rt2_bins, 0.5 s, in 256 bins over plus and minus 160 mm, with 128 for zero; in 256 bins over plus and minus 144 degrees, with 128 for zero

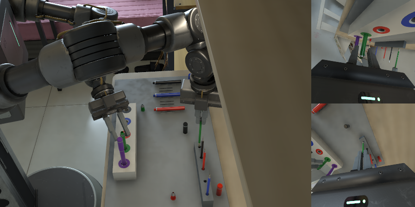R 625 -353 1067, 0 0 -100, 90 -44 0, 5. L 404 -291 1001, 20 -85 -49, 97 23 0, 26. Base. Camera 382 -942 1742, 14 70 -70, 97 -24 -4

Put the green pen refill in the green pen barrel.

0 54 144 153 122 125 158 254 128 128 128 128 128 128 194 128 128 128
